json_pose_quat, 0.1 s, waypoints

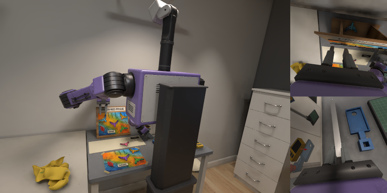R 345 -129 19, -2 -71 -70, -100 3 0, 19. L 516 217 184, -6 1 -100, -9 -100 0, 30. Base. Camera -559 398 560, 88 -44 -21, -43 -90 8
{"right": {"position": [0.345, -0.129, 0.019], "rotation": [0.277, 0.641, -0.663, 0.269], "gripper": 0.019}, "left": {"position": [0.516, 0.217, 0.184], "rotation": [0.002, -0.998, 0.046, 0.031], "gripper": 0.030}, "base": [0.000, 0.000, 0.000]}

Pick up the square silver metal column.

{"right": {"position": [0.349, -0.121, 0.097], "rotation": [0.228, 0.647, -0.694, 0.217], "gripper": 0.000}, "left": {"position": [0.516, 0.216, 0.184]}, "base": [0.000, 0.000, 0.001]}
